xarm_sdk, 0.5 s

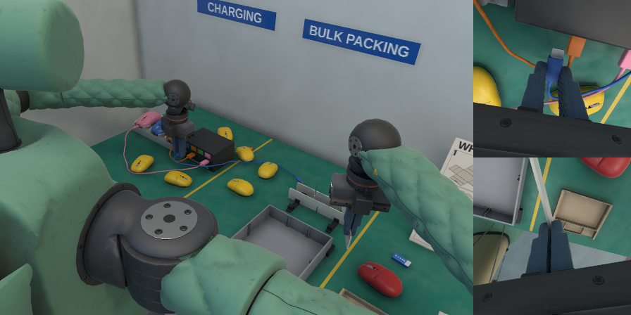R 381 -488 200, 0 0 -100, 21 -98 0, 1. L 686 77 60, 0 -1 -100, -30 -95 0, 15. Base. Camera -251 -452 750, 79 27 -55, 35 -93 4
right.set_servo_cartesian([381.2, -488.4, 199.6, -179.8, -0.1, 12.2])
right.set_gripper_position(11)
left.set_servo_cartesian([685.9, 76.7, 60.1, 179.8, -0.2, -17.5])
left.set_gripper_position(116)
base.move(0.0, 0.0, 0.0)

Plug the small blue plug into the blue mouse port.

right.set_gripper_position(0)
left.set_servo_cartesian([693.1, 80.1, 55.2, 179.8, -0.2, -17.4])
left.set_gripper_position(0)
base.move(0.0, -0.1, 0.0)
